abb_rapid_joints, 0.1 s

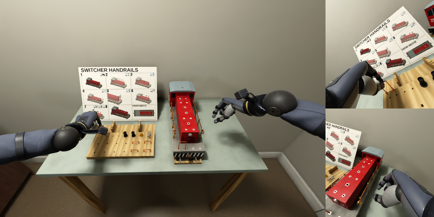R joints 71 71 -71 117 -111 50 -122, 535 -231 977, 4 42 -91, 100 0 5, 4, tips 15 32 125, 16 60 125, 6 43 74, -10 40 66, -21 39 59. L joints 91 66 -115 121 10 -57 100, 569 283 903, 40 0 -92, -91 -12 -40, 0, tips 15 -41 124, 16 -55 126, 7 -44 66, -10 -42 59, -22 -41 53. Torso joints 657. Base. Camera 135 -2 1377, 76 -2 -65, -2 -100 0
T_ROB_R: MoveAbsJ [71.5,71.3,-71.3,117.5,-110.8,49.9,-121.5], vmax, fine, tool0;
T_ROB_R: g_MoveTo 4.4;
T_ROB_R: Set_thumb [15.4,32.5,124.9];
T_ROB_R: Set_index [15.8,60.4,125.4];
T_ROB_R: Set_middle [6.5,43.3,74.2];
T_ROB_R: Set_ring [-9.6,39.8,66.4];
T_ROB_R: Set_little [-21.0,39.4,59.4];
T_ROB_L: MoveAbsJ [91.2,65.7,-114.9,121.1,10.0,-56.6,99.6], vmax, fine, tool0;
T_ROB_L: g_MoveTo 0.0;
T_ROB_L: Set_thumb [14.9,-41.3,124.4];
T_ROB_L: Set_index [16.2,-54.9,125.6];
T_ROB_L: Set_middle [6.7,-44.1,66.2];
T_ROB_L: Set_ring [-10.1,-41.6,59.1];
T_ROB_L: Set_little [-21.7,-41.0,53.4];
Set_torso [657.2];
Set_base [0.0,0.0,0.0];

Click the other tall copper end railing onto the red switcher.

T_ROB_R: MoveAbsJ [71.2,71.3,-70.9,117.4,-110.8,50.0,-121.7], vmax, fine, tool0;
T_ROB_R: Set_thumb [15.5,32.2,124.1];
T_ROB_R: Set_index [15.3,60.0,125.3];
T_ROB_R: Set_middle [6.4,43.5,73.7];
T_ROB_R: Set_ring [-9.6,39.7,66.5];
T_ROB_R: Set_little [-20.8,39.4,59.5];
T_ROB_L: MoveAbsJ [93.9,64.8,-115.8,123.4,12.1,-59.3,99.4], vmax, fine, tool0;
T_ROB_L: g_MoveTo 0.5;
T_ROB_L: Set_thumb [15.8,-48.4,122.0];
T_ROB_L: Set_index [17.2,-48.0,123.2];
T_ROB_L: Set_middle [6.6,-43.9,66.8];
T_ROB_L: Set_ring [-10.4,-41.1,59.4];
T_ROB_L: Set_little [-21.3,-41.0,53.4];
